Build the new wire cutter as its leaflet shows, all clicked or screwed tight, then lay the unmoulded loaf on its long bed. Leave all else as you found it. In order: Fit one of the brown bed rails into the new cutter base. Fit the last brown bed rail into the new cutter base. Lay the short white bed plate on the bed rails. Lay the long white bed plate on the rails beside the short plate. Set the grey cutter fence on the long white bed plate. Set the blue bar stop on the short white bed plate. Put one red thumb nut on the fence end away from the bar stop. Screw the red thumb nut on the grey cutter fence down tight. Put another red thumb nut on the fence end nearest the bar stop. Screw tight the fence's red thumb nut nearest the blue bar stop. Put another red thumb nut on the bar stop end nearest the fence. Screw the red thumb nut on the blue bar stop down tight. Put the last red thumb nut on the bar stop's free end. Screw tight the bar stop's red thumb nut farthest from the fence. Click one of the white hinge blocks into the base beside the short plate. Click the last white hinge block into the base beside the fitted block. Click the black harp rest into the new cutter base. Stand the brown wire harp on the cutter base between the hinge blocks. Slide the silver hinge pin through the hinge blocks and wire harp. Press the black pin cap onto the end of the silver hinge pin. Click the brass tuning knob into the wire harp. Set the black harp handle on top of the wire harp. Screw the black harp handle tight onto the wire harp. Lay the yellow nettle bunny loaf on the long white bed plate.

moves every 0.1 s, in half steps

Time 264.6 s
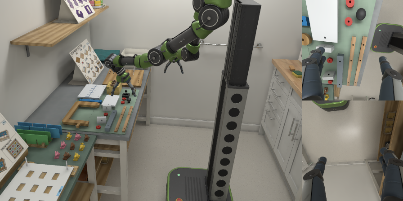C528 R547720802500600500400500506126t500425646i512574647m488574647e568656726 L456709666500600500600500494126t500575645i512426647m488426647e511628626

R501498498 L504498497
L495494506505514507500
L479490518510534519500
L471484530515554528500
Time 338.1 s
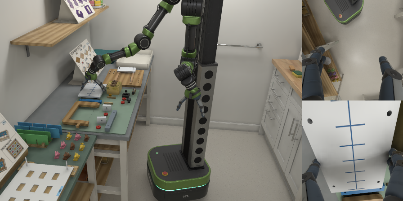C528 R393732724505600499600495492126t500416639i512587639m488587639e483645754 L558699598499600506590504457126t500575645i512426647m488426647e560659685

R502468501
R502438501t500539511i500465511m500466511
R502404501
R504388502
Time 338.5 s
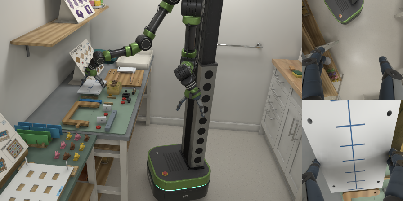C528 R393722724504600499600496492126t500415639i512587639m488587639e486647755 L558699598499600506590504457126t500575645i512426647m488426647e560659685

R502376501
R502376501
R502386501
R502412501
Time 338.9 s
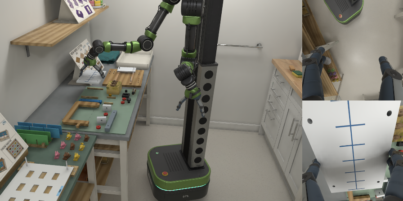C528 R393702724504600499600496492126t500415639i512587639m488587639e488648756 L558699598499600506590504457126t500575645i512426647m488426647e560659685

R502474501
R502532501
R504558502
R502556501
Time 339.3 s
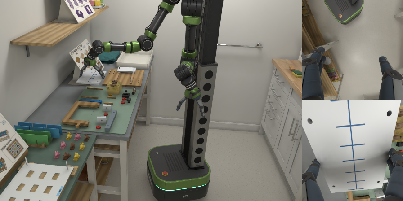C528 R393706724505600499600495492126t500415639i512587639m488587639e488648756 L558699598499600506590504457126t500575645i512426647m488426647e560659685

R502542501
R502532501
R504518502
hold
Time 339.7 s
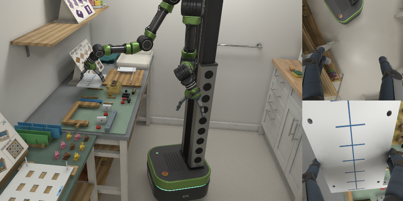C528 R393712724505600499600495492126t500415639i512587639m488587639e488648756 L558699598499600506590504457126t500575645i512426647m488426647e560659685

hold
hold
hold
B498498500
B494492500
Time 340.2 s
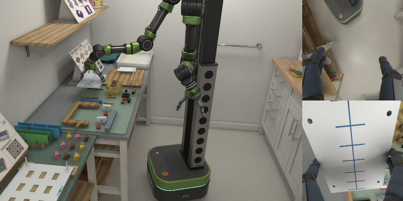C528 R393712724505600499600495492126t500415639i512587639m488587639e488648756 L558699598499600506590504457126t500575645i512426647m488426647e561659685

B488484500
B481475500
B474467500
Rt500538511i500464511m500465511 B469461500
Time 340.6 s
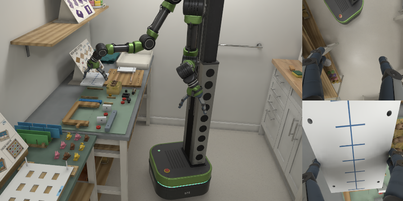C528 R398712735505600500600495492126t500415639i512587639m488587639e494648768 L563699609499600506590504457126t500575645i512426647m488426647e566658697

B466456500
B463452500
B460449500
B459448499
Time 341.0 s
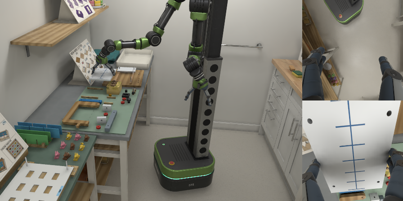C528 R409712760505600499600495492126t500415639i512586639m488586639e504648792 L574699634499600506590504457126t500575645i512426647m488426647e577659721

B460448499
B462450500
B464453500
B467457500
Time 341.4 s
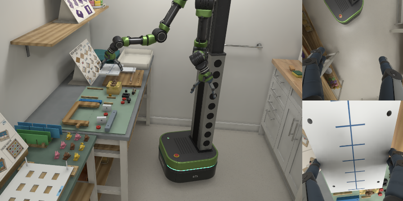C528 R421712786504600499600495492126t500415639i512586639m488586639e516648817 L586699660499600506590504457126t500575645i512426647m488426647e588659746

B471463500
B476470500
B482478500
B489485500
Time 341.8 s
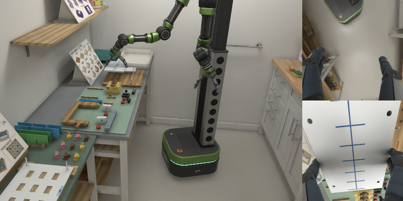C528 R428712802504600499600495491126t500415639i512586639m488586639e523648833 L593699676499600506590503457126t500575645i512426647m488426647e596659762

hold
hold
hold
hold
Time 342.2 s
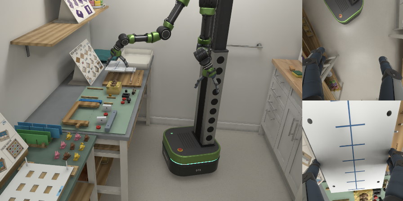C528 R429713803505600499600495491126t500415639i512586639m488586639e524648835 L593699676499600506590503457126t500575645i512426647m488426647e596659764

hold
hold
Rt500537511i500463511m500464511
hold
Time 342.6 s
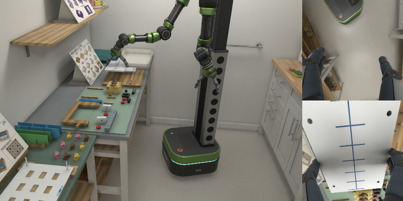C528 R429712803504600499600496491126t500415639i512586639m488586639e524648835 L594699677499600506590504457126t500575645i512426647m488426647e596658764

R500498500
hold
hold
hold
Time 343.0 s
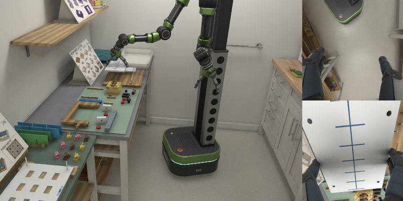C528 R429713803505600499600495491126t500415639i512586639m488586639e524648835 L593699677499600506590504457126t500575645i512426647m488426647e596659764

hold
R524500488500498500500
R546504472499496502500
R567510458499494502500
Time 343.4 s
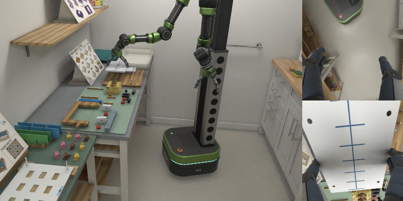C528 R432713801504600499600496492126t500415639i512586639m488586639e526649835 L594699677499600506590504457126t500575645i512426647m488426647e596659764

R576510454499492502500
R570508457
R553506467500494500500
R532502481
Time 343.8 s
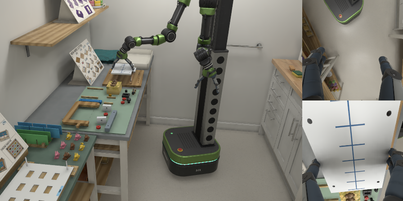C528 R443715794503600499600497496126t500415639i512586639m488586639e534653835 L594699677499600506590504457126t500575645i512426647m488426647e596659764

hold
R505498498
hold
hold
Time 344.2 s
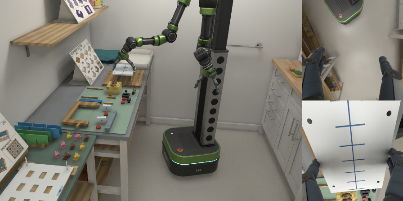C528 R444716793504600499600496497126t500415639i512586639m488586639e535653835 L593699677499600506590504457126t500575645i512426647m488426647e596659764

hold
R502510501
R502522501
R502526501500502500500
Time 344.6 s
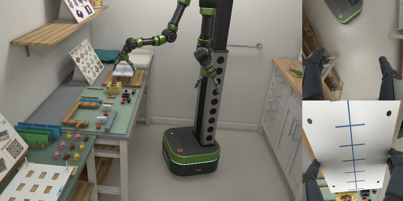C528 R444718793504600499600496497126t500415639i512586639m488586639e535653834 L594699677499600506590504457126t500575645i512426647m488426647e596659764

R502520501
R502514501
R502510501499500502500
R502506501
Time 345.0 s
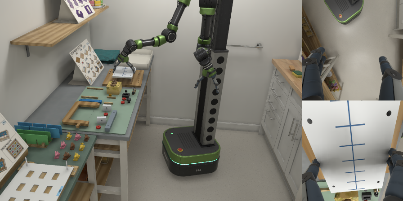C528 R444721792504600499600496496126t500415639i512586639m488586639e535653834 L594699677499600506590504457126t500575645i512426647m488426647e596659764

Rt500536511i500462511
hold
hold
R502510501
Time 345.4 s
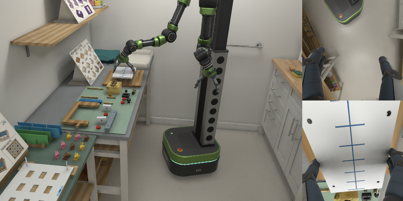C528 R444722792503600499600497496126t500415638i512586639m488586639e535653834 L594699677499600506590504457126t500575645i512426647m488426647e596659764

R502524501
R504530502
R504528502
R502520501
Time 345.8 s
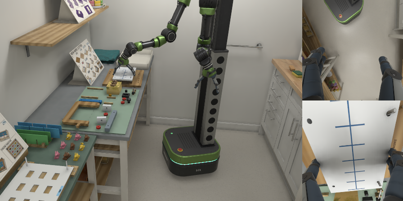C528 R444727793503600499600497496126t500415638i512586639m488586639e534653834 L594699677499600506590504457126t500575645i512426647m488426647e596659764

R502516501
R502512501500500500500
R502510501
R502512501
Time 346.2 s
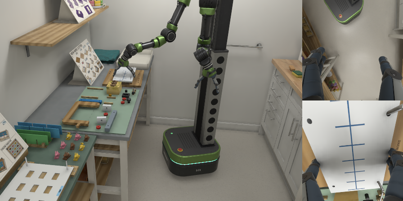C528 R444730792504600499600496496126t500415638i512586639m488586639e533652833 L594699677499600506590504457126t500575645i512426647m488426647e596659764

R502512501
R501508503
hold
hold
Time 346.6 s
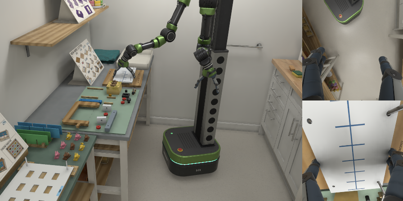C528 R444731793504600499600496496126t500415638i512586639m488586639e533652833 L594699677499600506590504457126t500575645i512426647m488426647e596658764

hold
R504500502t500518507i500482507m500483507
Rt500501500i500500501m500500501
Rt500499499i500502499m500502499
R502500501t500498499i500503498m500503498
Rt500496498i500503497m500503497
Rt500493496i500506495m500506495
Rt500494496i500505496m500505496
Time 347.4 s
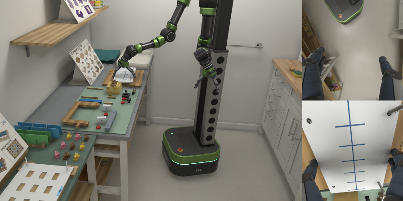C528 R444732792504600499600496496126t500409635i512591636m488591636e533652833 L594699677499600506590504457126t500575645i512426647m488426647e596659764

hold
hold
hold
R502492501
R502480501
